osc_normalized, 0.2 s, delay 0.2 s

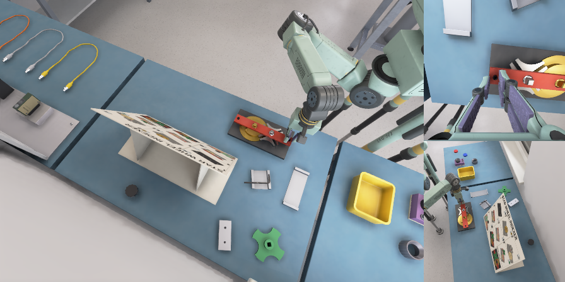R 519 170 63, 0 0 -100, 94 -34 0, 17. Base. Camera 823 507 776, -1 -40 -92, -100 -2 2

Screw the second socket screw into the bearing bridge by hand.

[0.014, -0.001, 0.001, 0.000, 0.000, 0.510, 0.71, 0.000, 0.000, 0.000]
